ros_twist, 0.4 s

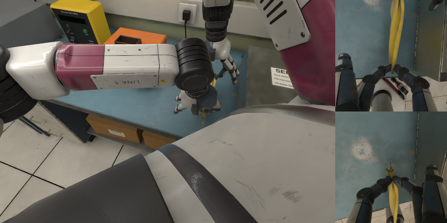R 447 -391 108, -14 -13 -98, -71 -68 19, 0, tips 0 -6 145, 23 84 143, 0 11 146, -23 77 145. L 333 -265 109, 9 -38 -92, -70 -68 21, 0, tips 0 15 146, 23 -91 138, 0 -3 148, -23 -88 140. Camera 125 -33 505, 52 -26 -82, -45 -89 0

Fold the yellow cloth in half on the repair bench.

right_twist: {linear: {x: 0.084, y: 0.079, z: -0.042}, angular: {x: 0.13, y: -0.16, z: 0.00}}
right_gripper: {position: 0.000}
right_thumb: {thumb_x: 0.000, thumb_y: 0.000, thumb_z: 0.000}
right_index: {index_x: 0.000, index_y: 0.000, index_z: 0.000}
right_middle: {middle_x: 0.000, middle_y: 0.000, middle_z: 0.000}
right_ring: {ring_x: 0.000, ring_y: 0.000, ring_z: 0.000}
left_twist: {linear: {x: 0.081, y: 0.077, z: -0.040}, angular: {x: 0.12, y: -0.14, z: -0.01}}
left_gripper: {position: 0.001}
left_thumb: {thumb_x: 0.000, thumb_y: 0.000, thumb_z: 0.000}
left_index: {index_x: 0.000, index_y: 0.000, index_z: 0.000}
left_middle: {middle_x: 0.000, middle_y: 0.000, middle_z: 0.000}
left_ring: {ring_x: 0.000, ring_y: 0.000, ring_z: 0.000}
